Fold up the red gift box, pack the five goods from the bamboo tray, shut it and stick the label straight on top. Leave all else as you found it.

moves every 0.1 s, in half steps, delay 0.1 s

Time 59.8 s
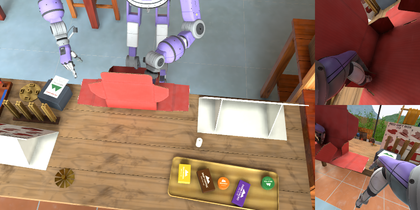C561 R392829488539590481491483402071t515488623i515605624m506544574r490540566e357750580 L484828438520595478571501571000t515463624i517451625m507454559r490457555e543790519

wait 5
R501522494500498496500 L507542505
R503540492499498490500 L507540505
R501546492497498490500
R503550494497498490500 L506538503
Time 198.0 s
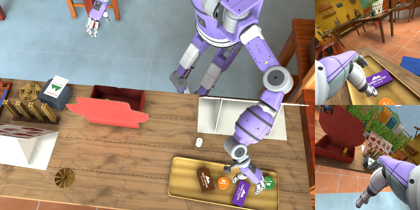C561 R429780512495600492447490416096t515488623i521604625m504606625r488606621e470760601 L588818328490598482410499544076t515499625i521408626m504407625r488407622e606733401

L494550488500502500500t500499500m500502500r500502500
L497546499t500497500i500504500m500505500r500503500
L499528503m500505500
Lt500490500i500505500m500502500
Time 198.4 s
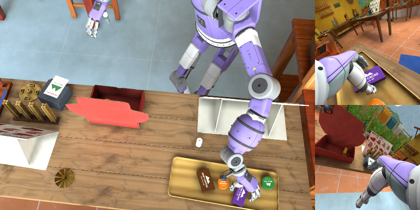C561 R429780512495600492447490416096t515488623i521604625m504606625r488606621e470760601 L586829325490598482411499546068t515494625i521412626m504411625r488412622e596739399

L500500500t500499500i500501500m500502500
Lt500494500i500504500m500503500
Lt499500500i500502500r500503500
Lt500493500i500508500m500507500r500508500
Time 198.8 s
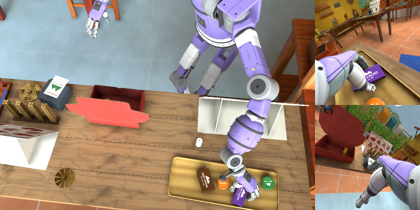C561 R429780512495600492447490416096t515488623i521604625m504606625r488606621e470760601 L586830325490598482411499546059t515489625i521415626m504414625r488413622e596739399

Lt500490500i500512500m500512500r500512500
Li500512500m500512500r500512500
Lt500499500i500501500m500504500r500507500
Lt500490498i500504499m500499499r500501500
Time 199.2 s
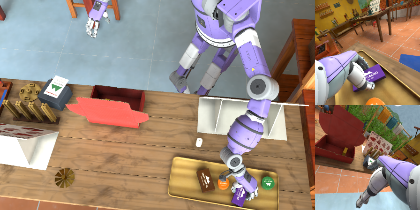C561 R429780512495600492447490416096t515488623i521604625m504606625r488606621e470760601 L586830325490598482411499546044t515484625i521424626m504424626r488424622e596739399

Lt501477495i500509498m500500499r500502500
Lt502470491i500515496m500504498r500503499
Lt501473492m500506498
Lt501472492i499520496m500510498
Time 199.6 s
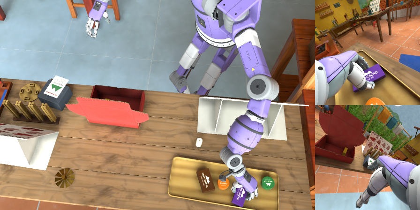C561 R429780512495600492447490416096t515488623i521604625m504606625r488606621e470760601 L586830325490598482411499546043t516481624i521423626m504423625r487424622e596739399

hold
Lm500509498
L500492500t501471492i500519496
L500458500
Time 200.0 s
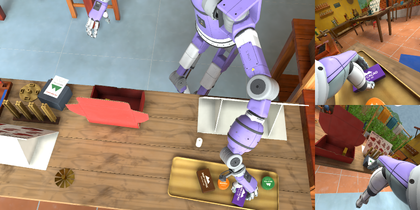C561 R429780512495600492447490416096t515488623i521604625m504606625r488606621e470760601 L586830325490598482411499546042t516481624i520424626m504424625r487424621e596739399

L499422503e541456506
L490406507502506499500
L476406515503514496500
L450406521505526493500
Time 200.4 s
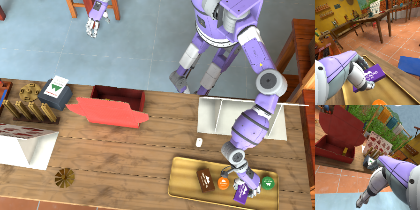C561 R429780512495600492447490416096t515488623i521604625m504606625r488606621e470760601 L585816326490598482412499547042t516481624i521424626m504424625r487424621e603732400

L428412530509538491500
L411422546510544488500
L409438560508542489500t500471492
L414456569505532493500
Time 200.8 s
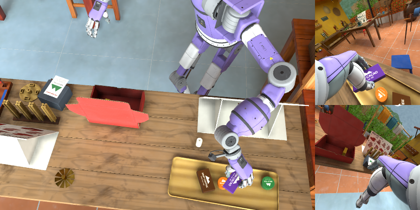C561 R429780512495600492447490416096t515488623i521604625m504606625r488606621e470760601 L571797333493599489426502568042t516481624i521424626m504424625r487424621e610728403

L428478571503518496500
L428492580501514497500e482490491
L424502589499514498500e474490489
L421506597500512500500e463492485
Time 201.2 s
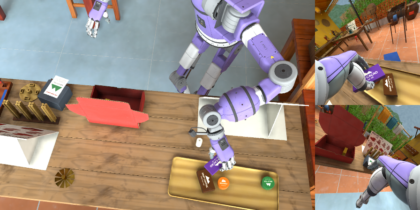C561 R429780512495600492447490416096t515488623i521604625m504606625r488606621e470760601 L555791349495600492440504580042t516481624i521424626m504424625r487424621e609726402

L422512603500512500500e451496483
L423512605499514498500e441496481
L423512605501514497500e429498480
L422512603501512497500e414498481
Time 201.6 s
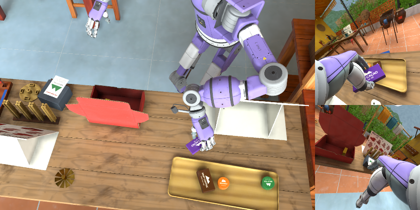C561 R429780512495600492447490416096t515488623i521604625m504606625r488606621e470760601 L538792371495599490448506585042t516481624i521424626m504424625r487424621e599725399

L418510603499512498500e398500485
L422510601499512498500t499471492m501508498e393504492
L426510597499512498500e394508500
L421512592501514497500e387508508
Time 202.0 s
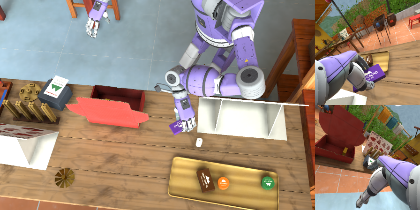C561 R429780512495600492447490416096t515488623i521604625m504606625r488606621e470760601 L521794393496599489457508590042t515481624i521424626m504424625r487424621e578725396

L417512583500514500500e388512519
L409514576499518503500e396514524
L402514568498524505500e402514532
L398520555498530505500e416514534
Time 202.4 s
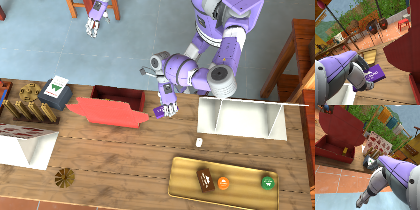C561 R429780512495600492447490416096t515488623i521604625m504606625r488606621e470760601 L503797412494599489467509594042t514481624i521424626m504424625r487424621e553727400

L388522544497536508500e426510536
L386526532498538510500e438512536
L381526527499538512500t502471492e444514536
L381524523497536513500e448514538
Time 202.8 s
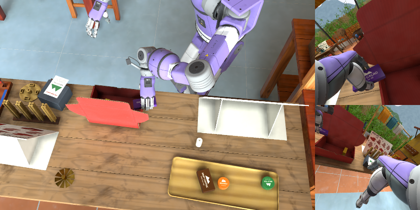C561 R429780512495600492447490416096t515488623i521604625m504606625r488606621e470760601 L479802422487599489491510599042t514481624i521424626m504424625r487424621e536731408

L389524521497534511500e454516537
L431510511497522508500
hold
hold
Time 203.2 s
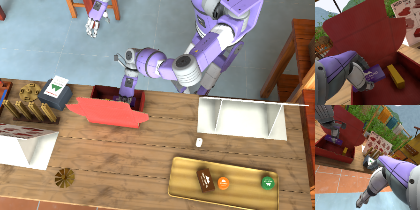C561 R429780512495600492447490416096t515488623i521604625m504606625r488606621e470760601 L457806427479597492513511598042t514481624i521424626m504424625r487424621e526733416

L503500496
hold
hold
L499542498513500498500
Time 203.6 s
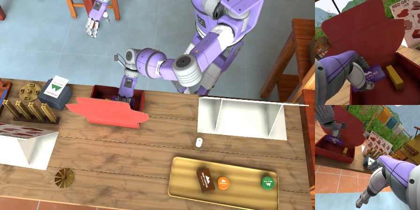C561 R429780512495600492447490416096t515488623i521604625m504606625r488606621e470760601 L457806427478597492514512598042t514481624i521424626m504424625r487424621e526733416

L500582496525500496500
L500596496519500497500e505550504
L500582500e495542516
L500564504e495538516
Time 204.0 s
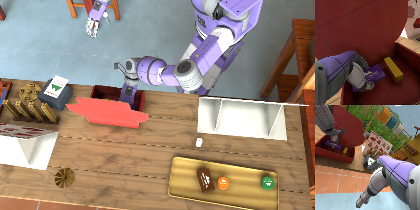C561 R429780512495600492447490416096t515488623i521604625m504606625r488606621e470761601 L457820426480598503514500599042t514481624i521424626m504424625r487424621e528741416

L499542503e497526513
L503524501
hold
hold
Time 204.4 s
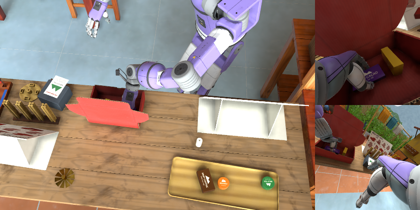C561 R429780512495600492447490416096t515488623i521604625m504606625r488606621e470760601 L457831427480598503514500599042t514481624i521424626m504424625r487424621e527747419

L500500500t503471492
Lt502478495i500514497m500506499r501503499
Lt500492499i500505499m500502500r500501500
L502502499t499500500i500499500m500499500r500499500
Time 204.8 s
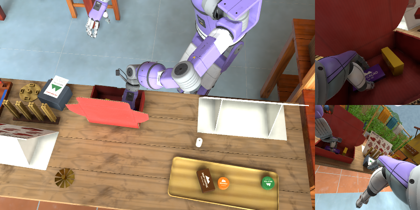C561 R429780512495600492447490416096t515488623i521604625m504606625r488606621e470760601 L457831427479598503514500599043t515482624i521424626m504424625r488424621e527748419

Lt499501500i500499500m500499500r500498500
Lt499501500i500498500m500498500r500498500
L500500500t500502500i500498500m500497500r500497500
Lt500506500i500495500m500494500r500494500
Lt500511500i500490500m500490500r500489500
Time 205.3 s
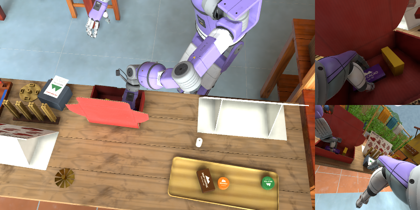C561 R429780512495600492447490416096t515488623i521604625m504606625r488606621e470760601 L457831427480598503514500599049t515485624i521421626m504421625r488421621e527748419

L500500500t500511500i500489500m500489500r500489500
Li500493500m500494500r500494500
Lr500498500
Lt500501500
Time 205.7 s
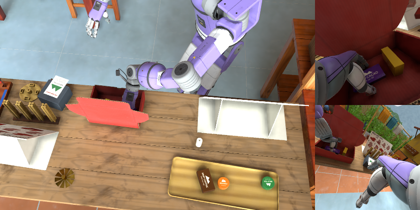C561 R429780512495600492447490416096t515488623i521604625m504606625r488606621e470760601 L457831427479598503514500599071t515496625i521410626m504410625r488410622e527748419

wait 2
L500494500
L502454499498500501500
L504412500494500501500e505446479
L509390500491502500500e506430477
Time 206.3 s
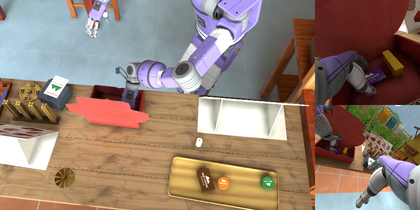C561 R429780512495600492447490416096t515488623i521604625m504606625r488606621e470760601 L457824427479598502514501599072t515497625i521410626m504410625r488410622e527746417

L520390499493506495500e518428473
L551406490501520484500e544428459
L581430483506534472500
L599442483510538468500
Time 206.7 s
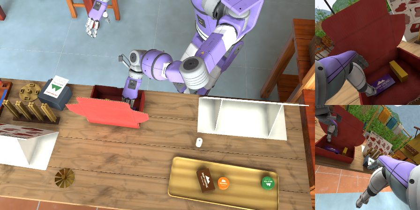C561 R429780512495600492447490416096t515488623i521604625m504606625r488606621e470760601 L465803425486599501524502597072t515497625i521410626m504410625r488410622e533730410

L603442485511540465500
L601444486511540465500
L598446485512540467500e595448476
L598450477512540467500
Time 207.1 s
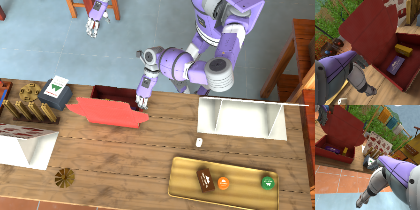C561 R429780512495600492447490416096t515488623i521604625m504606625r488606621e470760601 L488791422512599509550486585072t515497625i521410626m504410625r488410622e552718401

L594458469511540465500
L586472458509538469500
L576478447508536476500
L571484437503530489500
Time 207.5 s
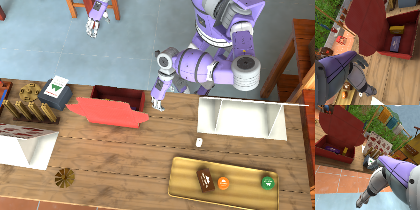C561 R429780512495600492447490416096t515488623i521604625m504606625r488606621e470760601 L509782414537593508567468566072t515497625i521410626m504410625r488410622e573712397

L565490426497524504500
L557502414494520510500
L549510403495520512500
L545516391495520512500
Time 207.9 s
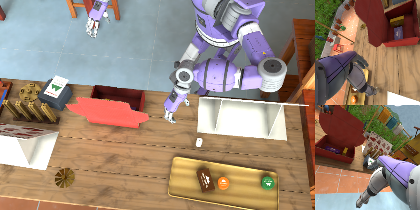C561 R429780512495600492447490416096t515488623i521604625m504606625r488606621e470760601 L522781396535594500579470553072t515497625i521410626m504410625r488410622e596717399

L542518389492520511500
L544518385492522511500
L545516391493522513500
L544516394493520513500
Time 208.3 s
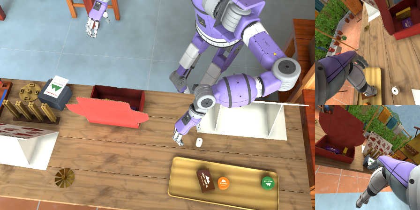C561 R429780512495600492447490416096t515488623i521604625m504606625r488606621e470760601 L531785371526596491589480541072t515497625i521410626m504410625r488410622e610723403

L538518399493520513500
L535522410493520513500
L534532422495520512500
L542554424494514510500
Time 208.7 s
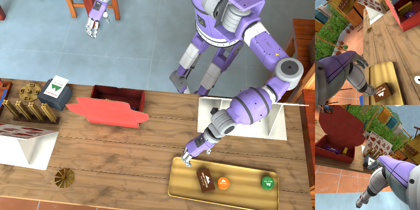C561 R429780512495600492447490416096t515488623i521604625m504606625r488606621e470760601 L539790350515598484596490528072t515497625i521410626m504410625r488410622e614725405

L549576430494504510500
L546596449496498509500
L538604469496496509500e476522488
L520568487
